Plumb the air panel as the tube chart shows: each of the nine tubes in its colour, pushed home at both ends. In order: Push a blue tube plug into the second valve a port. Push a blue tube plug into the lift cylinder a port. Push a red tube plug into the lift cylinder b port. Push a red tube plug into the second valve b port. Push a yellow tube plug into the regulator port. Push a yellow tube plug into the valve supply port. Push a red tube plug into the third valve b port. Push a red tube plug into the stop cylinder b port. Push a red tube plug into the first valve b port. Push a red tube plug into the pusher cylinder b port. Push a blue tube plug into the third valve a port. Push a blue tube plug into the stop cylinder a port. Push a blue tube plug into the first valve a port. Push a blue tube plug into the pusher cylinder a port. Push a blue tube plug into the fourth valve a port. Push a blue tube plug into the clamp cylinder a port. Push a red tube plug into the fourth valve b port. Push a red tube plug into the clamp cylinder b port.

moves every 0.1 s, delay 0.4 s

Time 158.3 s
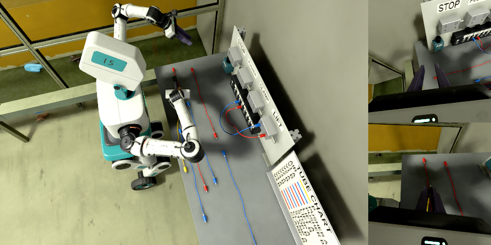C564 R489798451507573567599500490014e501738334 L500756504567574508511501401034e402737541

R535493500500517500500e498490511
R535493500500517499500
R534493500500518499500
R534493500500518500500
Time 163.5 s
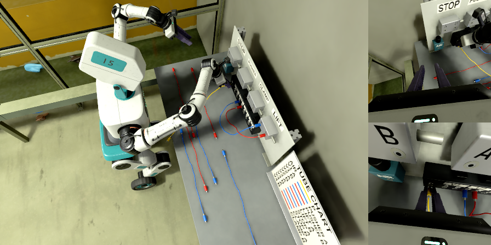C564 R557797454551585512524499403014e499739376 L500756504567574508511501401034e402737541

R491495501504500489500e498485488
R484492505505500488500
R485491515506500493500
R490492523507500500500
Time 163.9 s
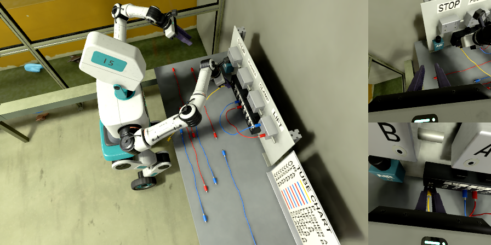C564 R557797454555583513524499403014e500739375 L500756504567574508511501401034e402737541

R493493528507500502500
R494494528507500502500
R493498529508500502500
R493502529508500501500
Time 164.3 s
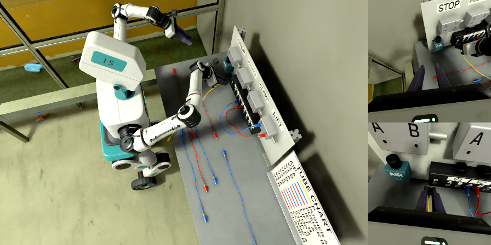C564 R551793460564574521524506403014e498734373 L500756504567574508511501401034e402737541

R493505529507500501500
R493507528507500502500
R495508525506500501500
R498507521505500500500
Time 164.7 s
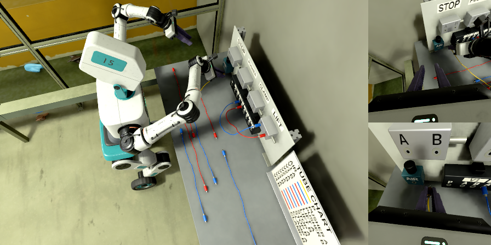C564 R548792472562573528523518404014e497737380 L500756504567574508511501401034e402737541

R500505514
R501503508
R501501503
hold
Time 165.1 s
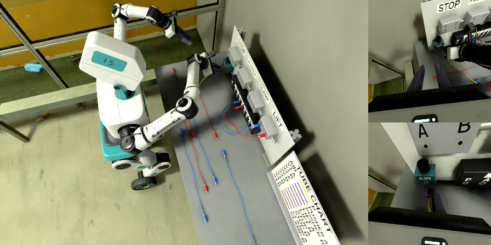C564 R545796484561572534522526406014e495741387 L500756504567574508511501401034e402737541

hold
hold
hold
hold
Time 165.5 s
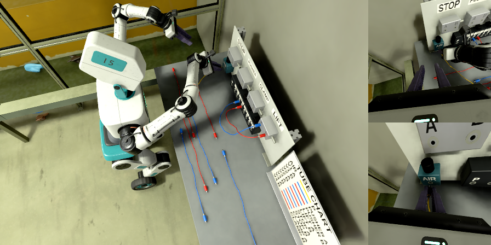C564 R546797486561571535522527406014e495742389 L500756504567574508511501401034e402737541

R504500501
R508500502500499500500
R510501503
R511501503
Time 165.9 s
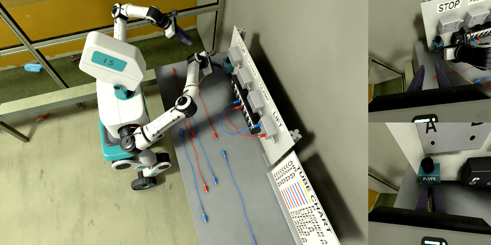C564 R546797486561571535522527406014e495742389 L500756504567574508511501401034e402737541

R511500502
R511500502
R510501502
R507501501
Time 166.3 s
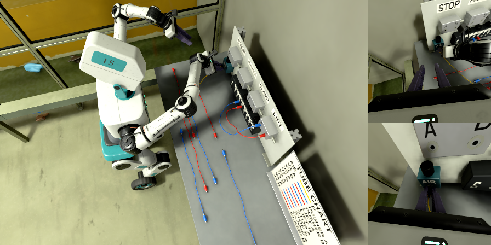C564 R549797487560572535523527406014e495744390 L500756504567574508511501401034e402737541

R503501500
R499500499501500499500
R498500499
hold
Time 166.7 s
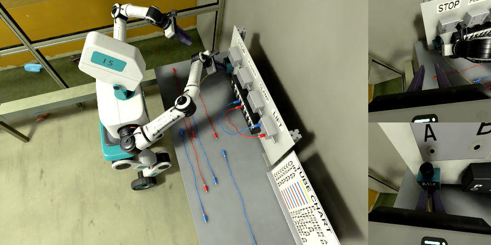C564 R550797487560572535523527406014e494745391 L500756504567574508511501401034e402737541

hold
R498500499500500501514
R498500499500500501506
hold
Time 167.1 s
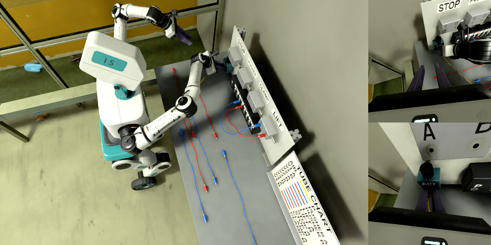C564 R550797487560571536524527407014e495744390 L500756504567574508511501401034e402737541

hold
R500500500
hold
R498500500
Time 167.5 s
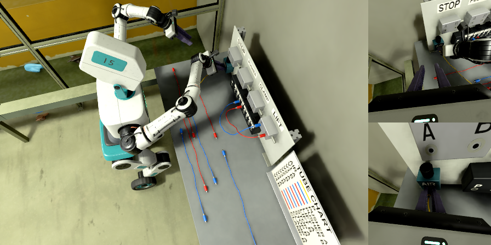C564 R550797487560571536524528407020e495744390 L500756504567574508511501401034e402737541

R496500500
R497500499500501499480
hold
hold
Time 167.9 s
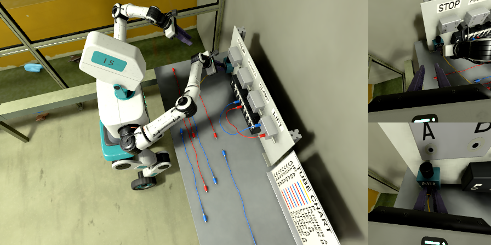C564 R549797487560572536523528407020e495744390 L500756504567574508511501401034e402737541

hold
hold
hold
hold
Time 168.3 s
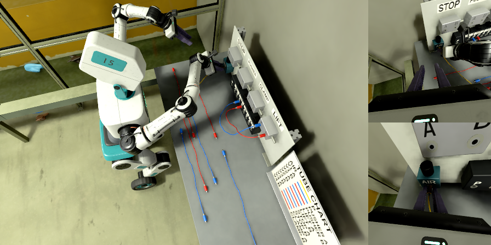C564 R549797487561571536523527407020e495744390 L500756504567574508511501401034e402737541

hold
R505500502500499500500
R508500503
R509500503500500500500
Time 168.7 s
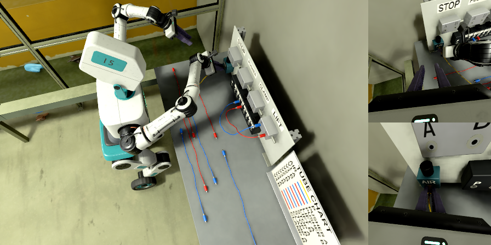C564 R549797486561571536523527407014e495744390 L500756504567574508511501401034e402737541

R507500502
R503500501
R499500499
R498500499
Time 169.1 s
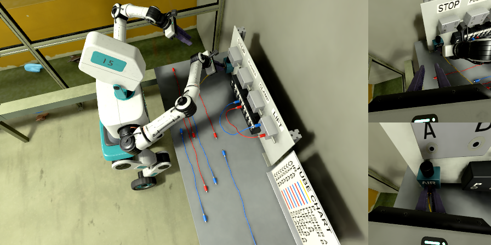C564 R549797487559573535523527406014e494745391 L500756504567574508511501401034e402737541

hold
hold
R498499500500500500515
R498499500500500500511
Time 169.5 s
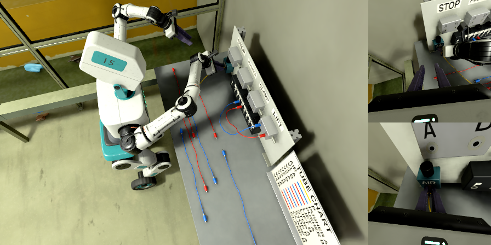C564 R549797487560571536523527407014e495744390 L500756504567574508511501401034e402737541

hold
hold
R497497498
R492491495
R485482489 L499500498500502501500
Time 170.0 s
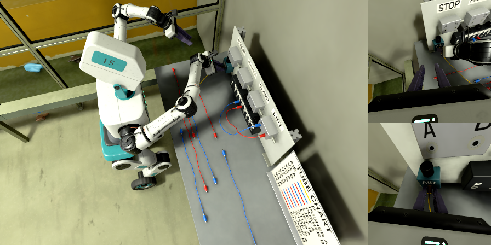C564 R549797487560571536523527407029e495744390 L500756504567574508511501401034e402737541

R477473483e499474480 L497502494500505501500
R475468476499500500500e498470474 L495504488500509501500
R477468468498499500500e499472468 L493506483500514501500
R482473460497499500505 L491508479500517502500
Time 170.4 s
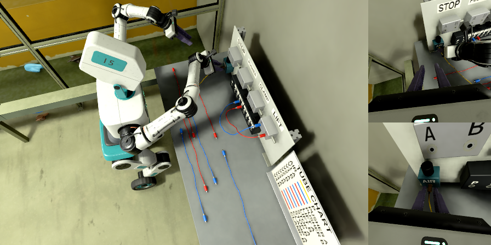C564 R545792484560571536523527407025e495740386 L500756504567574507510501400034e402737541

R488479454497499500500 L490509478500518503500
R493484450496499500500 L490510478501518503500
R497487449496498500500 L491510478501518503500
R499489449496498500500 L491510477500518503500
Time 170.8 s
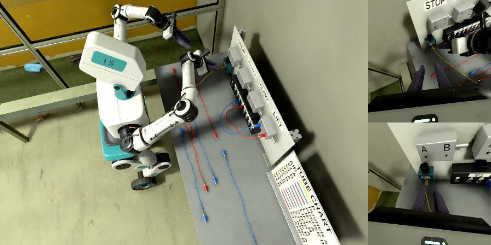C564 R536779470561571535525525406025e495728372 L497759497565575494490501400034e400740542

R501490448495499500500 L490510477500518502500
R501490448495499500500e492496455 L490510478501518502500
R500489448496498500500e489498454 L490510478501518502500
R500489448496498499500e488502454 L490510477501519502500
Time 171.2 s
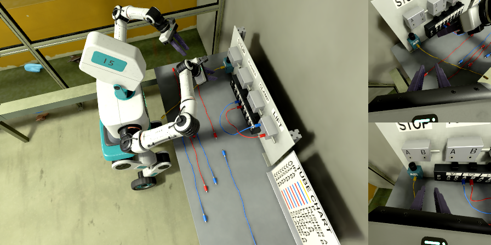C564 R534773451561572534527521406030e496724356 L494762488559578480466501406034e401742543

R500489448496498499500e486505456 L489509478502519502500
R500489448495499500504 L490509478502518502500
R501489448495499500500 L490509478502518502500
R501489449496498499500 L490509478501518502500
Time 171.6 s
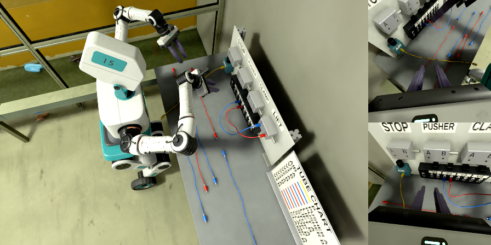C564 R535767425561573531531515406030e492723330 L490768476547580464439501421034e403742543

R500490449496498499500 L490510478501518502500e513493496
R499490449496499499503 L490510478502518501500e513491495
R499489449496499499500 L489509479502518501500
R499489450496499499504 L489509479502518501500
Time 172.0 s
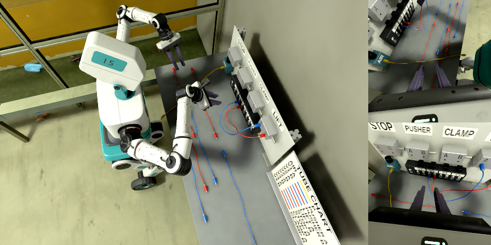C564 R535763405561574529533509406030e487726316 L486771468535583456421501439034e407741542

R499489452496499499500 L490510479502518501500
R499492460496499500500e481512481 L489510479502518501500
R500495472497499500500 L489509479502518501500
R500497485 L489509480503518500500
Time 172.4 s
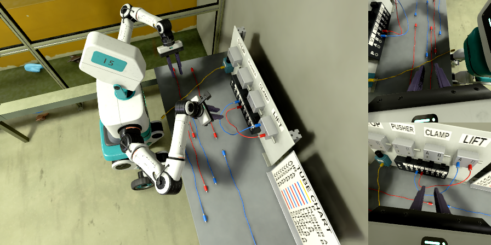C564 R536757380562574526536503407033e476736296 L481776457519585450406501466034e416737540

R500499494 L489510480503517500500
L489509479502517500500
L490509479502518500500e523493485
L490509480502518499500
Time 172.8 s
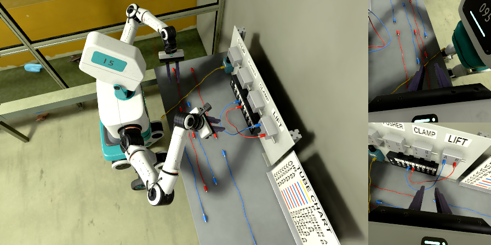C564 R536754367562574525538499407034e470741290 L477780447504587451400501494034e426735536

L490509479502518499500
L489510480502518500500
L490510480502518499500
L490510481501518499500
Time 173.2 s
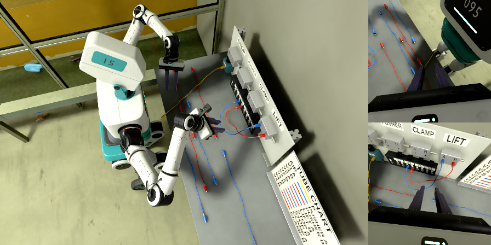C564 R536754367562574524537499407034e470741289 L472784437491589455402501521034e437732529

L490511482501518499500
L491512483502518499500e520498477
L492512484502517498500
R500499500 L492513486501517498500
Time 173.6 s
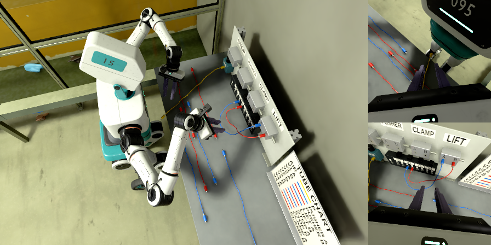C564 R536754367562574524537499407034e470740290 L468789428480590462412501548034e448731521

L493515488501518498500
L495517491501518498500
L497518493501517498500
L498516496501514498500
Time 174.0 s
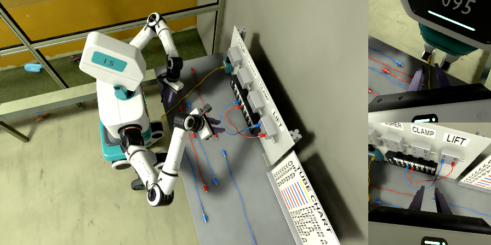C564 R536754367562574524537499407034e470741290 L465793421473592470426501567034e455731513

L499512499501509499500
L499507500500505499500
hold
hold
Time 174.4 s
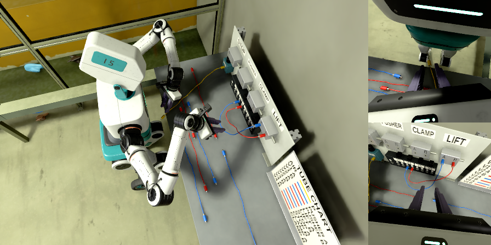C564 R536754367562574524537499407034e470740290 L463802417469593480449501586034e464735503

hold
L498507498500500500497e500497498
L495515497500500500493e503502495
L494521496e505507496
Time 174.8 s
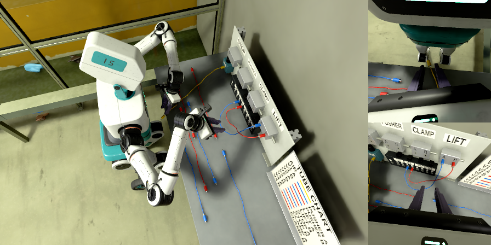C564 R536754367562574524537499407034e470740290 L462804417469593482453501588034e465736502

L494523496500499500500
L494521496
L495517496
L496511497
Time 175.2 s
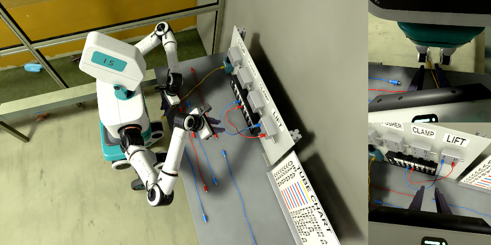C564 R536754367562574524537499407034e470740290 L461809416469593482453501588027e466737501

L497506499
R500500500 L499503500
hold
hold
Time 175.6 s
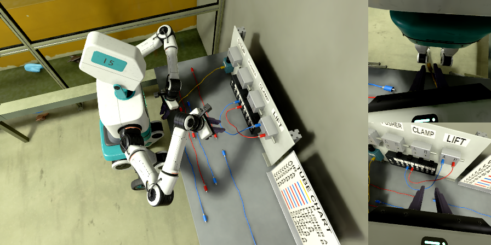C564 R536754367562574524537499407034e470740290 L458817414469593482452501588027e468740499

L500500500500500500473
hold
hold
hold
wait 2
